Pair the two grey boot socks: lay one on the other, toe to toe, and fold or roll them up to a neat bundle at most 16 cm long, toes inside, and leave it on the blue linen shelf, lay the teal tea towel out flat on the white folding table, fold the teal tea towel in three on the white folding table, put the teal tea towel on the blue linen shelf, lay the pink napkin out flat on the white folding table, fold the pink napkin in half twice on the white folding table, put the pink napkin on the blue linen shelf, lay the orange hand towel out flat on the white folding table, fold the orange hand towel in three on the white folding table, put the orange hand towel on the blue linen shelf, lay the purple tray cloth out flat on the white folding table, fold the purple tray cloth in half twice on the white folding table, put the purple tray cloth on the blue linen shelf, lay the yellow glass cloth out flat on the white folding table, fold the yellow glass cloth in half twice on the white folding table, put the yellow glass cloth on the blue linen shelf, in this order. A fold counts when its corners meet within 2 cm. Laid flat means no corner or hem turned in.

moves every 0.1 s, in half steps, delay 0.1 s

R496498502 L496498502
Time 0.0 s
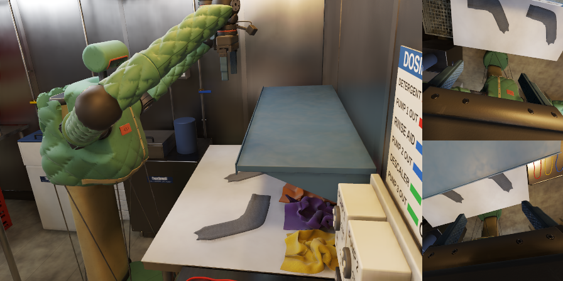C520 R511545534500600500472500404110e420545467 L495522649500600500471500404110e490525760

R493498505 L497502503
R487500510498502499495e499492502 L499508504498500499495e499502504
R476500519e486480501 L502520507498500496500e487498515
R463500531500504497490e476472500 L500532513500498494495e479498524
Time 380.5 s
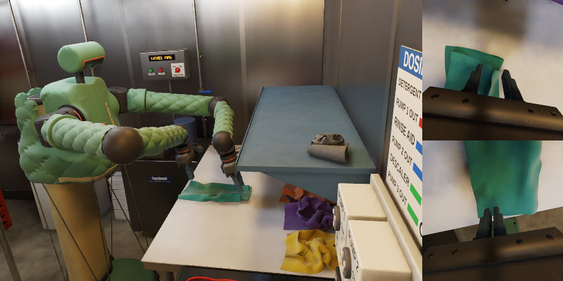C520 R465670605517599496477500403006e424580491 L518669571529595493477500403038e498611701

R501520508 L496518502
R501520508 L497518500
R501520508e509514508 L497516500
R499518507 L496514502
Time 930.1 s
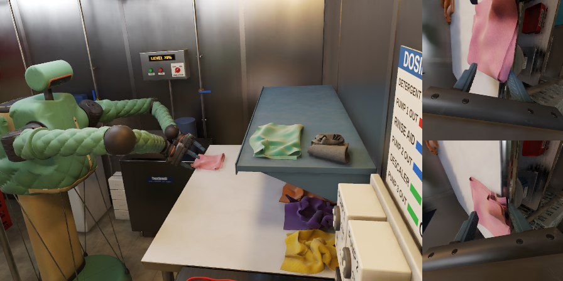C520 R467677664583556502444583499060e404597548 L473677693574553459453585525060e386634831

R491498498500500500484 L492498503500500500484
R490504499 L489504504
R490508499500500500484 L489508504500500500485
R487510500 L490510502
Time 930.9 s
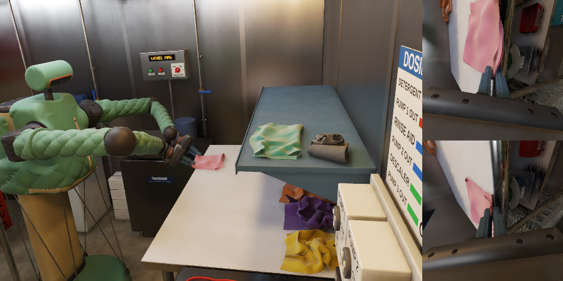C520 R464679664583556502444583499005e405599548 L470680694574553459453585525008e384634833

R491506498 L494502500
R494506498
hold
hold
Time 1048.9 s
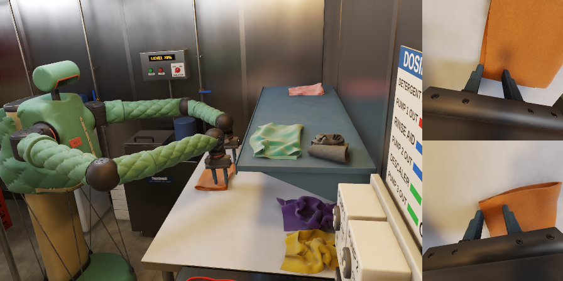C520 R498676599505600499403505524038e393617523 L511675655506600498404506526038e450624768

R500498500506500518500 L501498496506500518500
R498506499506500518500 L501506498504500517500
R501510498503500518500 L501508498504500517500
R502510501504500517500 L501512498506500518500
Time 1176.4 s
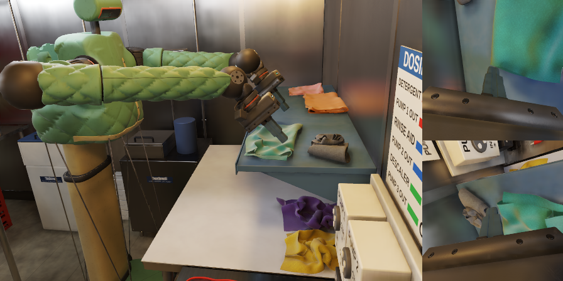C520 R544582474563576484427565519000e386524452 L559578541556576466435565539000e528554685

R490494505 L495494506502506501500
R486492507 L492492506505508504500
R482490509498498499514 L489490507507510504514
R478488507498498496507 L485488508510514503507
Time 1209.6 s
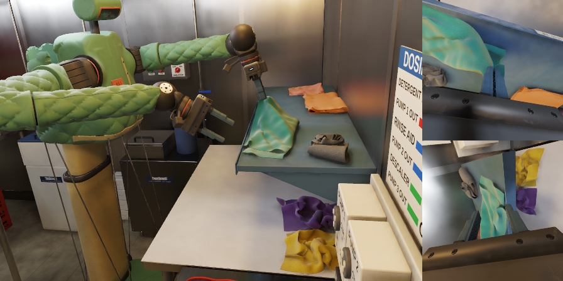C520 R506578492584553490447585506050e343538449 L539568544529595494521500598002e527529675

hold
hold
R496498507 L496496505
R495498512501500498503 L492496503500500497500
R494500516500500497500 L486494504
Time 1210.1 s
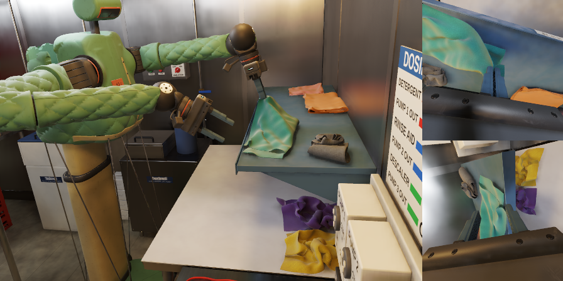C520 R506579492584553490447585506050e343538449 L539567545529595494521500598002e527529675

R492500519500500497506 L483492504
R491502523 L479492509
R489504525500498497504 L475492510
R488504529498498496500 L472490511
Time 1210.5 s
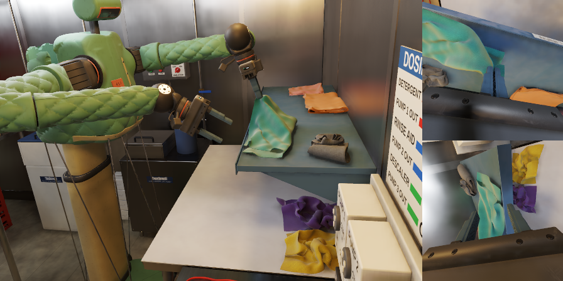C520 R504580496585552490448585506060e343538449 L536566545530595494521500598002e527528675

R487506531498500496504 L472490511
R488508532500500497500 L472488511500498500500
R488508529500500497503 L472488508
R487508528500500497500 L474488506
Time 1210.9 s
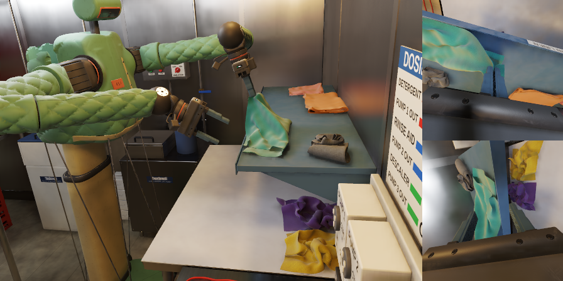C520 R502582502586550490451587505067e343539448 L530565547530595494520500598002e527528676

R487506528500500497500 L475490508
R488504526500500497500 L478492507
R489504525500500497503 L481494507
R491504516 L488494505
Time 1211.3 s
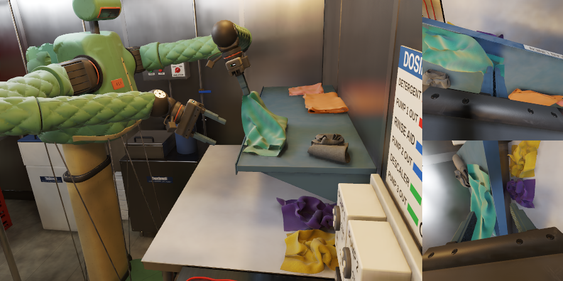C520 R500584507587548490453588505070e344540448 L525563547530595494520500598002e527527676

R494502510 L490494505
hold
hold
hold
L497496503498500499500
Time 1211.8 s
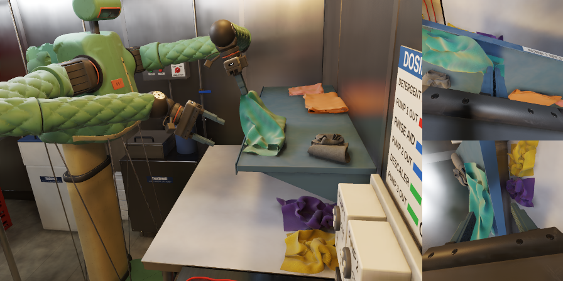C520 R499585508588547490453588505070e344541448 L524563548530595494520500598002e526527676

hold
L496494505
L496490505501500498500
L493484505500500497500
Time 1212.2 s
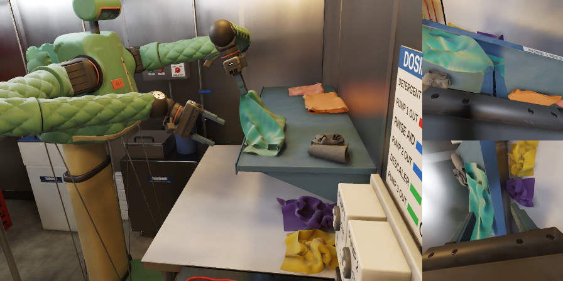C520 R499585508588547490453588505070e344541448 L524563548531595493520500598002e526527676

L489478504e496486489
L486472504498500496500
L486464504500500494500
L485460505500500494500
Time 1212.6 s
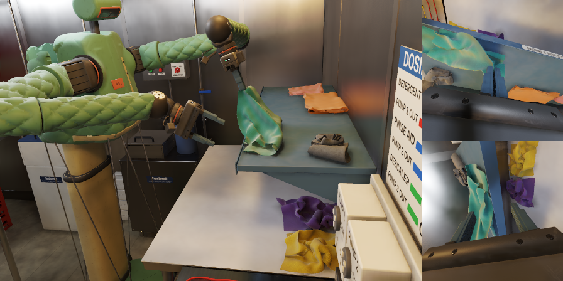C520 R499585508588547490453588505070e344540448 L522558548534594493520500598002e526523676

R499496504 L485456508500500494500
L484454507498500493500
L483454504498500493500
L483452504498500493500
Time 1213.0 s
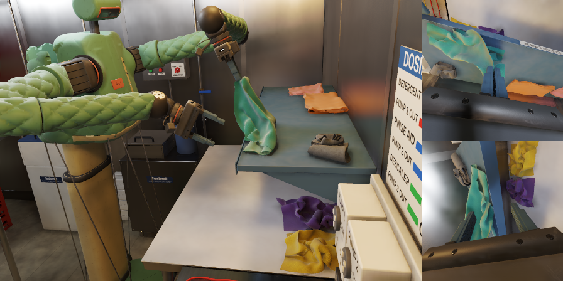C520 R499585508588547490453588505070e344540448 L519549548538592492520500598002e525517675

L482450506498500493500
L482450506
L482450506500500494500e485456490
L483456504498500493500e480436496
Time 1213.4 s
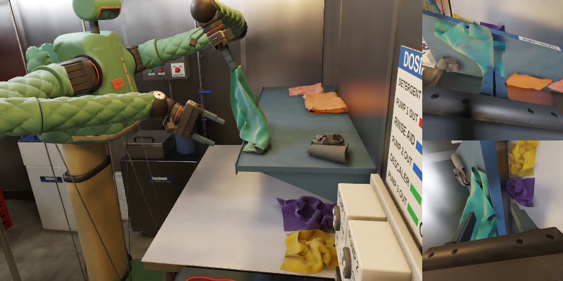C520 R499585508588547490453588505070e344540448 L515539549541591491520500598002e524511675

L485458503497500495500
L488464505498500496500e491474489
L492474506500500497500
L493480505500500497500
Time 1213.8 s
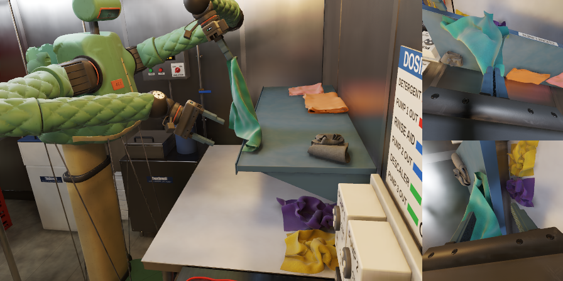C520 R499584508588547490453588505070e344541448 L513531549546588490520500598002e520500676

L493488505
L495490503
L496494505
hold
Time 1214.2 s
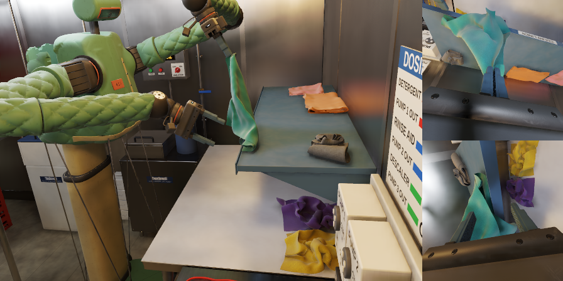C520 R499585508588547490453588505070e345541448 L512530549546588490521500598002e520498675

hold
hold
hold
hold
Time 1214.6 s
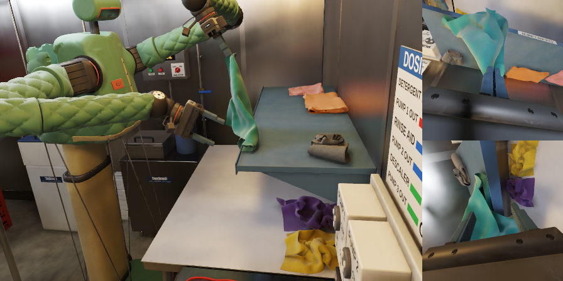C520 R499585508588547490453588505070e344541448 L512529549546588490521500598002e520498675

hold
hold
hold
hold
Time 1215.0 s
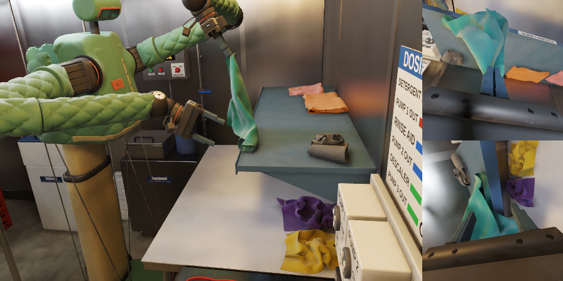C520 R499585508588547490453588505070e344541448 L512530549546588490520500598002e520498675

hold
hold
hold
hold
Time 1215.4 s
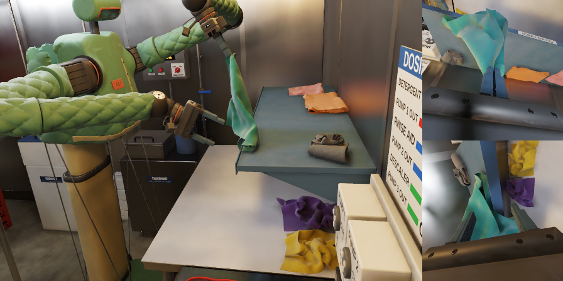C520 R499585508588547490453588505070e344541448 L512530549546588490521500598002e520498675

hold
hold
hold
hold
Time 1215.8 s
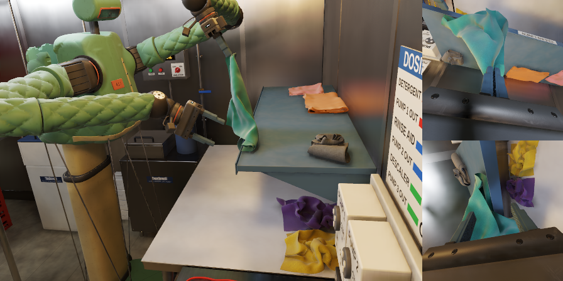C520 R499585508588547490453588505070e344541448 L512530549546588490521500598002e520498675

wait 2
R497496503503502500500
R497496500507504498500
R495494496511506499500 L499496504
R492494491518508500500 L500494506
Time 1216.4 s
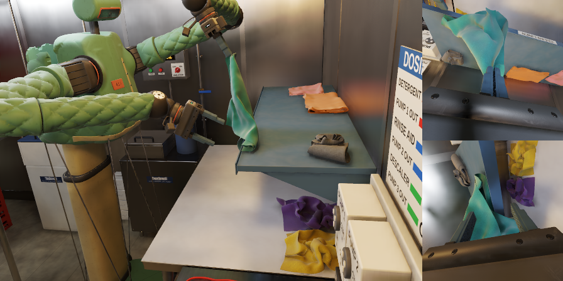C520 R499585508588547490453588508070e344541448 L512530549546588490521500598002e520498675

R492492488524512500500
R490492487527514499500 L498492506
R490492487531516498500 L499492507
R490492484532516496500 L501492508
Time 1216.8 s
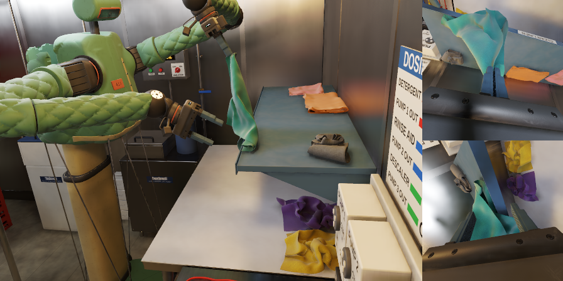C520 R497584505587549491455585526070e340542449 L512529549546588490521500598002e520498676

R490492481532516496500 L501494508
R490490481532518496500 L499492507
R491492482531518495500 L499492507
R493494484531516495500 L499494507
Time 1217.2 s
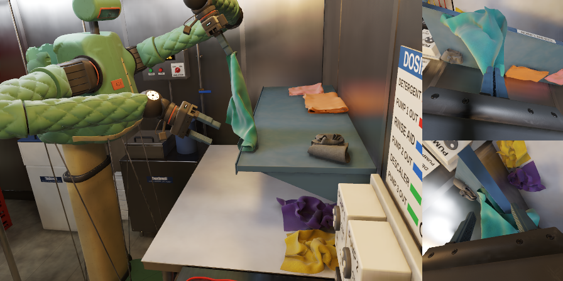C520 R495583500587548492462577552070e335543450 L513528550546588490521500598002e520498677

R493494486528516495500 L499494507
R492494488522516495500 L499494507
R493496489518514497500 L499494507
R494496492517512499500 L499494507
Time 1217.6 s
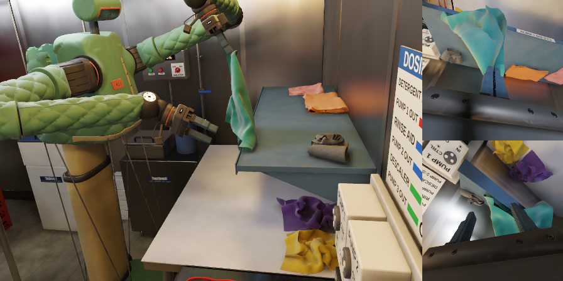C520 R494582496588547491473565571070e331543450 L513527551546588490521500598002e520497678

R494496492516512500500 L496492507
R494496492517512501500 L496492507
R495496493519512503500
R495496493519510503500 L498494506
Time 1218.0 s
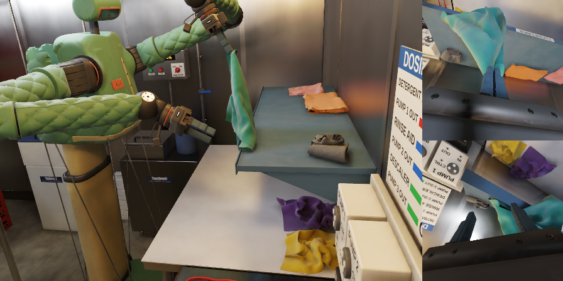C520 R493582494587548489479555581070e330543451 L513527552546588490521500598002e520497678

R494496492519508503500 L499494507
R494496492520508504500 L499492507
R495496493521508503500 L499492507
R497496495520506501500 L499492507
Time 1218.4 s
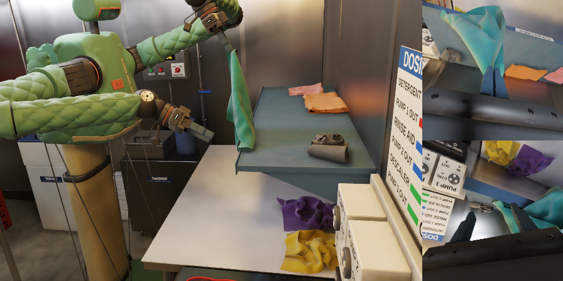C520 R492582491585552491484542589070e328543451 L513526552546588490521500598002e520497679

R495496493520506501500 L499492507
R495496493521506500500
R495496493520504498500 L499494504
R495496493518502500500 L499492504
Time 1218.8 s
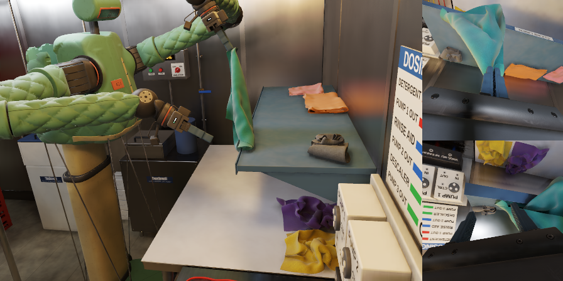C520 R492582489584554495489527596070e326544451 L514525553546588490521500598002e520496679

R495496496517502499500 L500492506
R497496497517502496500 L499494507
R497494497515500497500 L499494507
R495496496514500496500 L499494507
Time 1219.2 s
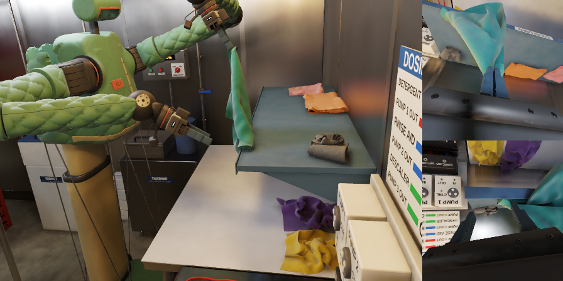C520 R491582488585553501490514599070e323544452 L514524553546588490520500598002e520496680

R497498497511500496500 L498494506
R497498497510500498500 L495496506
R497498500510500498500 L496496505
R497498503507500498500
